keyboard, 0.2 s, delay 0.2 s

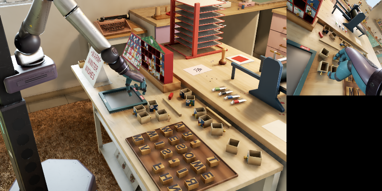R -49 668 1228, 1 100 -5, 99 0 16, 31, tips 15 15 124, 15 79 126, 6 43 74, -10 40 66, -21 39 60. Base. Camera 788, -1 49 87, 100 3 0

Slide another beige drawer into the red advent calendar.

> a6 r3 i4 e8 l1
